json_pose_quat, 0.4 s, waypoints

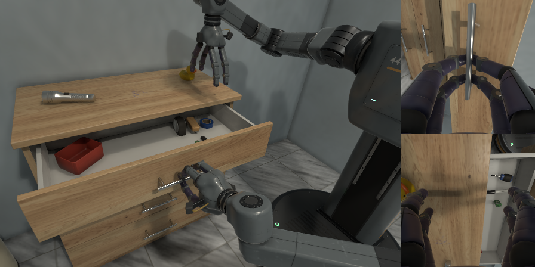R 392 -537 237, 0 0 -100, 0 100 0, 151, tips 22 -87 176, 22 87 176, -22 87 176, -22 -87 176. L 632 -245 41, 6 -94 -34, 2 -34 94, 0, tips 22 9 175, 22 -4 174, -22 -5 174, -22 7 175. Camera 896 207 539, -46 -70 -54, -86 51 6
{"right": {"position": [0.392, -0.537, 0.237], "rotation": [0.000, 0.000, -1.000, -0.001], "gripper": 0.151, "thumb": [0.022, -0.087, 0.176], "index": [0.022, 0.087, 0.176], "middle": [-0.022, 0.087, 0.176], "ring": [-0.022, -0.087, 0.176]}, "left": {"position": [0.632, -0.245, 0.041], "rotation": [0.572, 0.819, 0.025, 0.018], "gripper": 0.000, "thumb": [0.022, 0.009, 0.175], "index": [0.022, -0.004, 0.174], "middle": [-0.022, -0.005, 0.174], "ring": [-0.022, 0.007, 0.175]}}

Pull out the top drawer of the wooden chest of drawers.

{"right": {"position": [0.392, -0.536, 0.237], "rotation": [0.000, 0.000, -1.000, 0.000]}, "left": {"position": [0.633, -0.176, 0.041], "rotation": [0.573, 0.819, 0.027, 0.019], "thumb": [0.022, -0.012, 0.164], "index": [0.022, 0.020, 0.159], "middle": [-0.022, 0.020, 0.159], "ring": [-0.022, -0.022, 0.158]}}
